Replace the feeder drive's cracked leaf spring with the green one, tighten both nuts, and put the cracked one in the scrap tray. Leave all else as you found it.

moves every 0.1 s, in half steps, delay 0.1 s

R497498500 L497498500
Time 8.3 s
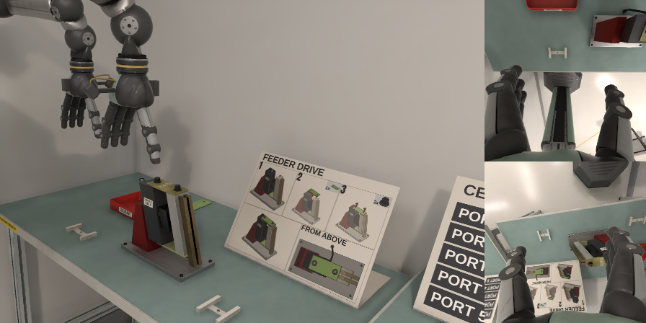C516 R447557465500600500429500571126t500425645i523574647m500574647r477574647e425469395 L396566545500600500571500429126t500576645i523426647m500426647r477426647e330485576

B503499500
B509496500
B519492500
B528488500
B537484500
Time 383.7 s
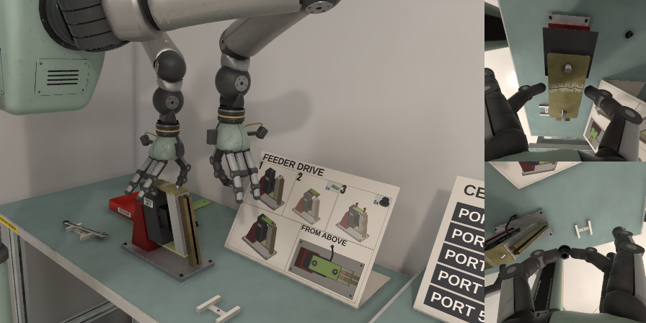C516 R495582489500600500558500418014t500483629i523579645m500514631r477578645e524477430 L456599522500600500566500575059t500539637i523397629m500462639r477397629e425489576

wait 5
Lt500498497m500502497
Lt500494492m500505493
L499498502
Lt500497495m500504495
Lm500504498
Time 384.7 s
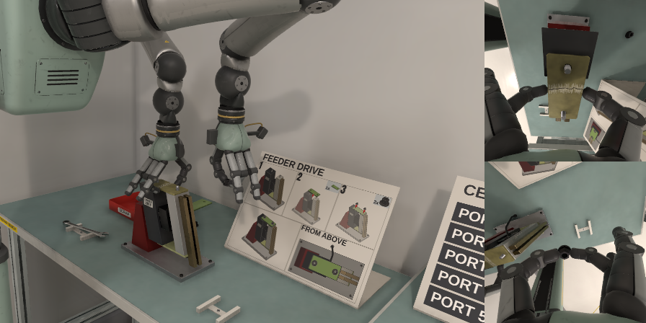C516 R495582489500600500558500418014t500483629i523579645m500514631r477578645e524477430 L456599522500600500566500575049t500534630i523397629m500467632r477397629e425489576

Lt500500499
Lt500498504i500501501m500507498r500501501
Lt500493504i500505504m500516495r500504503
Lt500487501i500506505m500522490r500507506
Lt500488500i500506505m500519493
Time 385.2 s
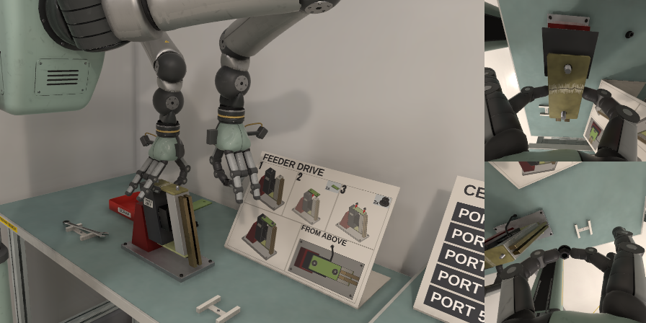C516 R495582489500600500558500418014t500483629i523579645m500514631r477578645e524477430 L456599522500600500566500575045t500533632i523400631m500470631r477400631e425489576

Lt500490496i500506505r500506505
Lt500491494i500506505m500515495r500506505
Lt500493494i500507505m500513496r500507505
L497500500t500494495i500507505m500511496
Lt500495497i500504503m500510497
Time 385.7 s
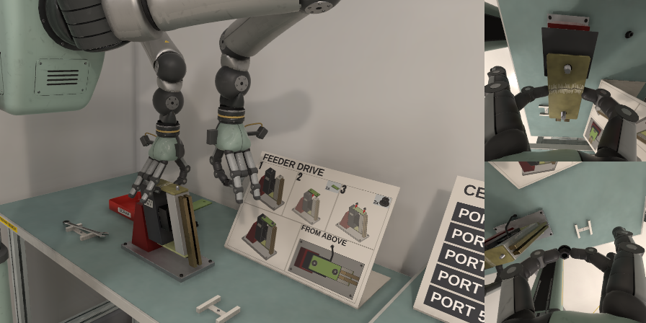C516 R495582489500600500558500418014t500483629i523579645m500514631r477578645e524477430 L456599522500600500566500575044t500532630i523409638m500470631r477410639e425489576

Lt500496498i500504502m500509497
Li500501500
hold
Li500503502m500508498
Li500506503
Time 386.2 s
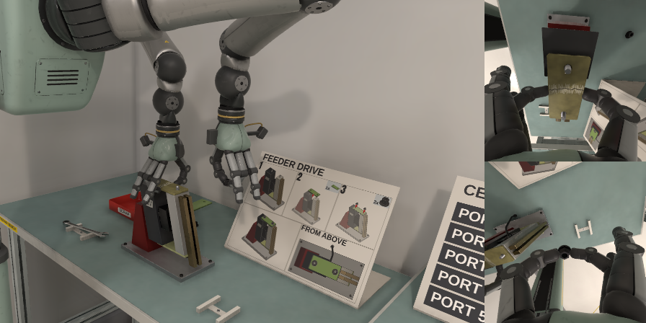C516 R495582489500600500558500418014t500483629i523579645m500514631r477578645e524477430 L456599522500600500566500575045t500533630i523413640m500470631r477414642e425489576

hold
Li500503501
L499498502i500503501
L499496502i500503501
L499494502
L497492500
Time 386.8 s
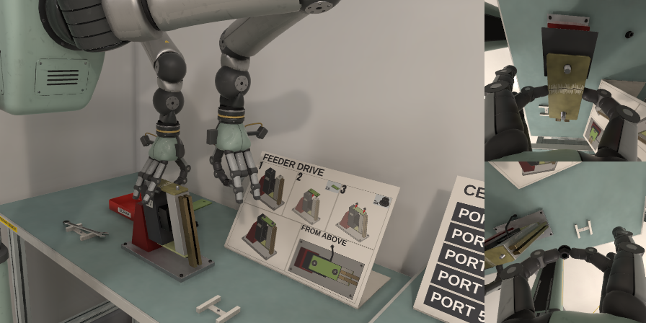C516 R495582489500600500558500418014t500483629i523579645m500514631r477578645e524477430 L456599522500600500566500575045t500533629i523420644m500470632r477414642e425489577

L497490500t500493498i500499499m500514495r500496497
L498488499t500489496i500499500m500519492
L497488500r500497498
L497490500t500491496i500501501m500517494
L497488500t500494497i500502501m500512496r500497498
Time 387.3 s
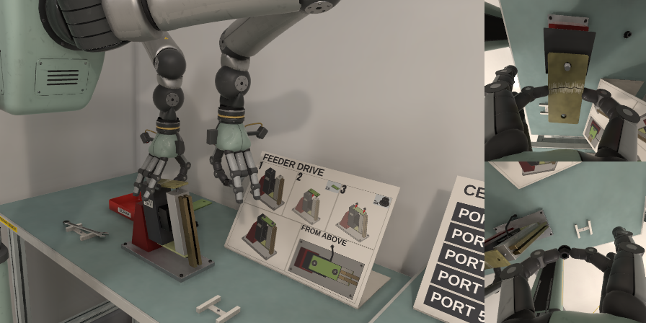C516 R495582489500600500558500418014t500483629i523579645m500514631r477578645e524477430 L456597522500600500566500575044t500532629i523420644m500470631r477414642e425487577

L497486498t500496499i500502501m500509498e500486497
L497486498t500497499m500506499
L497488498t500498500i500498499m500505499r500496497
L497486500t500497499i500496498m500506498r500495497
L496486502t500495498i500494497m500510496r500494496
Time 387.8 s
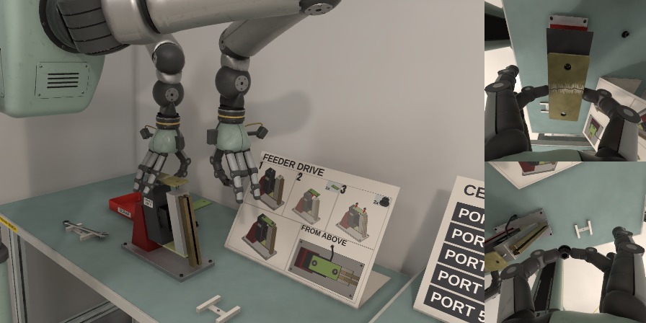C516 R496582489500600500558500418014t500483629i523579645m500514631r477578645e524477430 L456594522500600500566500575045t500533629i523422645m500470632r477414642e425485577

L496488502t500491497m500516494
Lt500490497i500499500m500517493r500497498
Lt500492497i500503501m500514495r500501500
Lt500494498i500504502m500511496
Lt500495498m500509497
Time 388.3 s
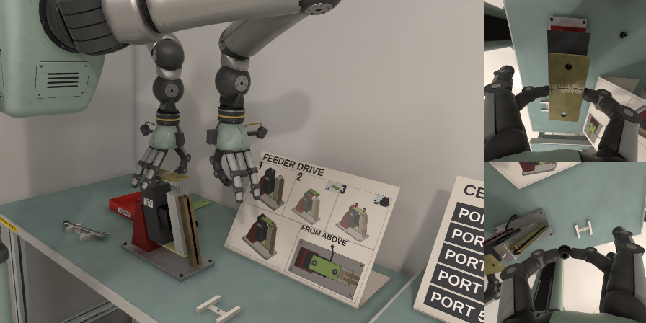C516 R495582489500600500558500418014t500483629i523579645m500514631r477578645e524477430 L456592522500600500566500575044t500533629i523417643m500471631r477409639e424483577

Lt500496499i500503501m500507498r500505503
Lm500506498r500507504
Lt500496499i500501500
Li500498499m500506498r500503501
L496498502i500497499r500501500
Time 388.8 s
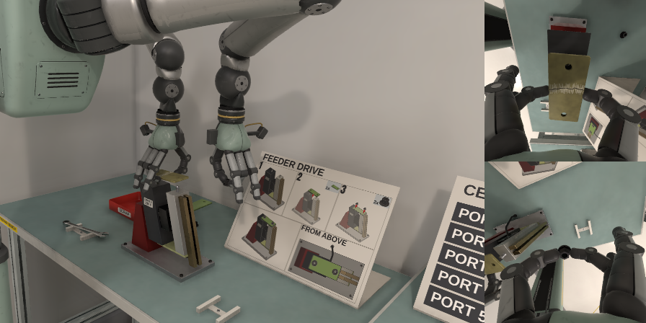C516 R495582489500600500558500418014t500483629i523579645m500514631r477578645e524477430 L456592522500600500566500575045t500533629i523422645m500470632r477417643e424483577

L492496504r500501500
L486494512
L481492521
L474490530
L471488538
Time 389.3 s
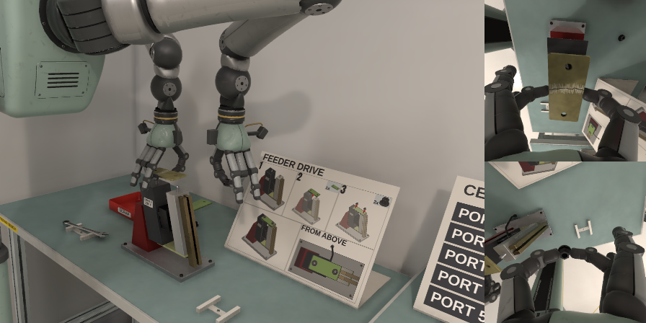C516 R495582489500600500558500418014t500483629i523579645m500514631r477578645e524477430 L453591524500600500566500575045t500533629i523419644m500470632r477419643e422483580

L467488545
L468492548
L468496551501500498500
L470500552i500501500r500501501
L470500552e454492533
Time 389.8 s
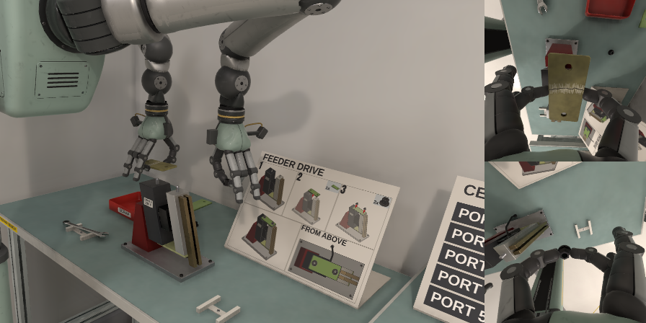C516 R495582489500600500558500418014t500483629i523579645m500514631r477578645e524477430 L446589537500600500566499575045t500533629i523419644m500470632r477419643e411480590

L473500555500500500500
L474500556
L473502555
L473504555
L473506555e453498524
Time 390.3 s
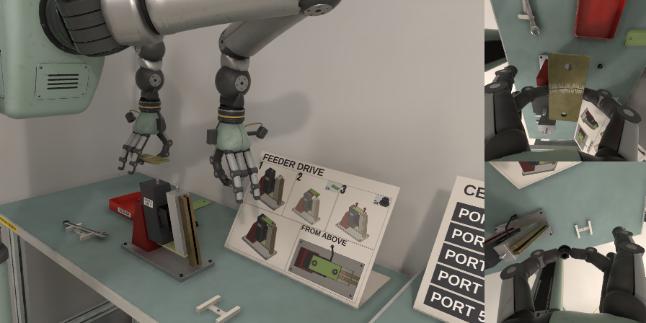C516 R495582489500600500558500418014t500483629i523579645m500514631r477578645e524478430 L439590551501600500566499575045t500533629i523420644m500470632r477420644e397479599

L475508554
Rt500506497 L475508554
L478508554
L484508551
L483512548
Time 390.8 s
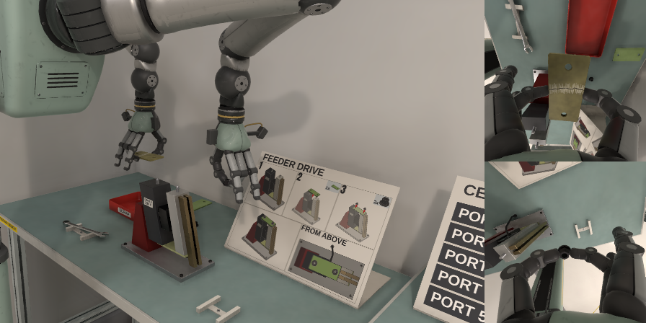C516 R495582489500600500558500418014t500482630i523579645m500514631r477578645e524477430 L432592567501600500566499575045t500533629i523420644m500470632r477420644e384479605

L484518546
L482526549e461534515
L480532552
L478538551e458546515
L480540548
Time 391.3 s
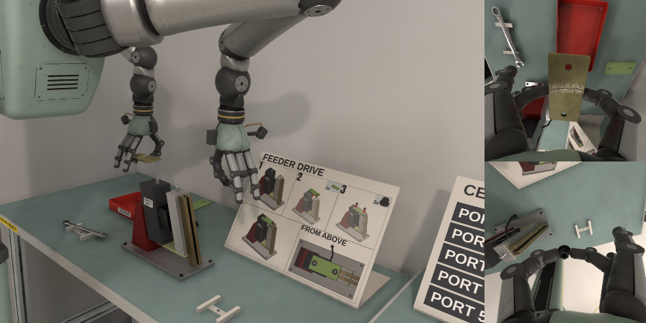C516 R495582489500600500558500418014t500482630i523579645m500514631r477578645e524478429 L428599580500600500566500575045t500533629i523420644m500470632r477420644e374485609

L481546541
L487546536
L491544528e490536503
L492546519e489546501
Re500498503 L493546512
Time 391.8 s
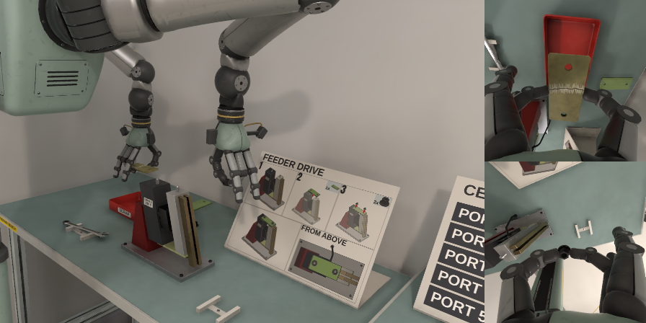C516 R495582489500600500558500418014t500482630i523579645m500514631r477578645e524478430 L424611591500600500566500575045t500533629i523420644m500470632r477420644e368495610

L494544508e502536497
L495550504
L494556501
L499552502
L494546501
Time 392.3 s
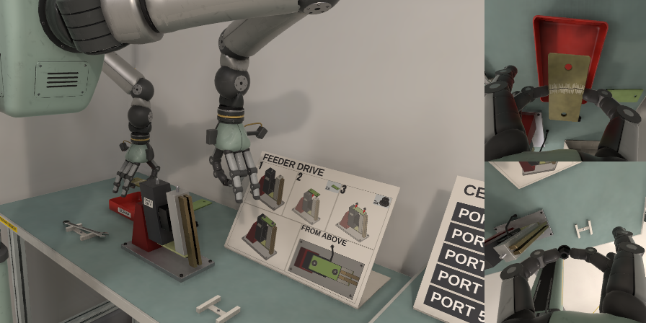C516 R495582489500600500558500418014t500482630i523579645m500514631r477578645e524477430 L423625594500600500566500575045t500533629i523420644m500470632r477420644e368506610

L494532501
L497520500
L498512499
hold
hold
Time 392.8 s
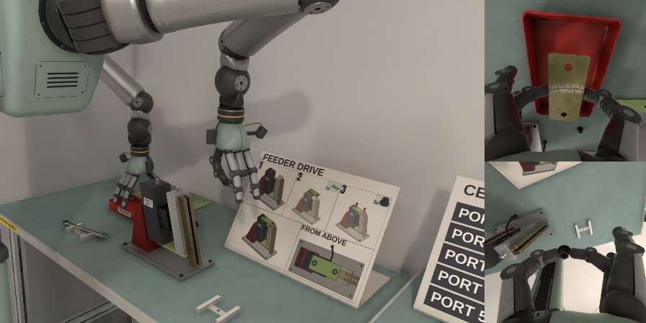C516 R495582489500600500558500418014t500482630i523579645m500514631r477578645e524477430 L423634594500600500566499575045t500533629i523420644m500470632r477420644e369511608

hold
L498498499
hold
L500498497
hold
L500498497
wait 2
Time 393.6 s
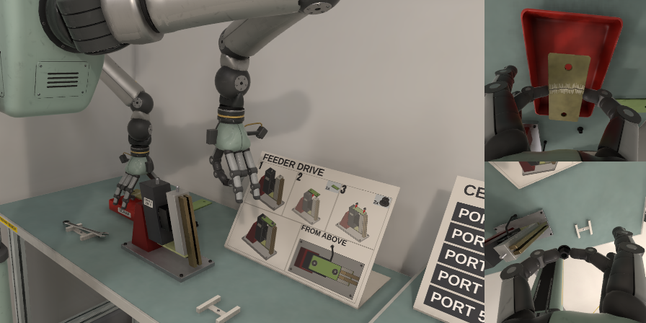C516 R495582489500600500558500418014t500482630i523579645m500514631r477578645e524477430 L423634594500600501566499575045t500533629i523420644m500470632r477420644e370511608

hold
L498500499
L497502498
L497506498
L498508499
L498508499
L497508498
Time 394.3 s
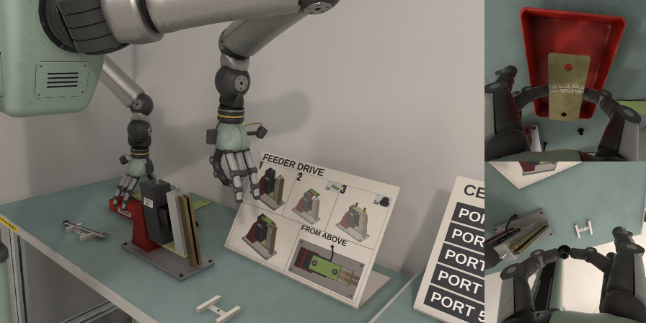C516 R495582489500600500558500418014t500482630i523579645m500514631r477578645e524477430 L423635594500600501566499575045t500533629i523420644m500470632r477420644e370512608

L496508499
L497508500
L498506499
L498504499
L500502500
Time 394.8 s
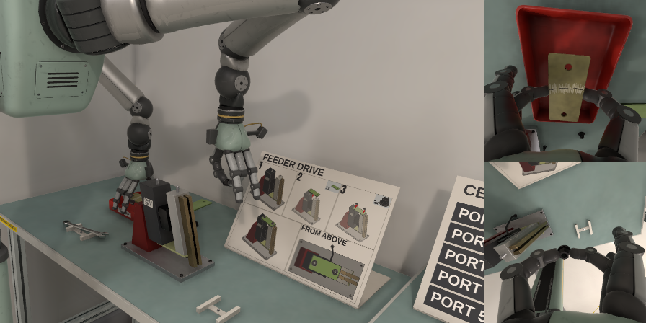C516 R495582489500600500558500418014t500482630i523579645m500514631r477578645e524477430 L422638594500600500566499575045t500533629i523420644m500470632r477420644e370514608

hold
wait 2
Lt500498499m500503499
Lt500499500m500501500
Lt500501501m500499500
hold
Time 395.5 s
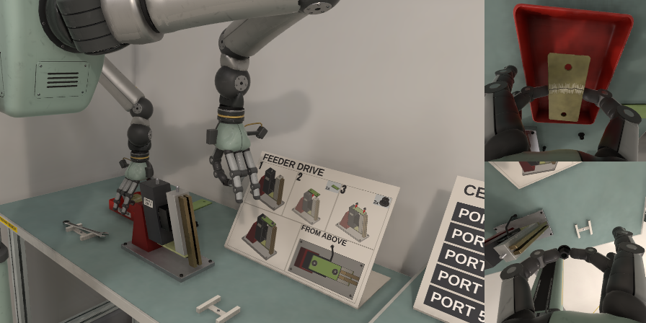C516 R495582489500600500558500418014t500482630i523579645m500514631r477578645e524477430 L423638594500600501566499575047t500534629i523420644m500469632r477420644e371514608

Lt500501502m500499500
Lt500501503
Lt500505506m500496502
Lt500504505i500496498m500495503r500496498
Lt500502503i500487493m500496504r500487492
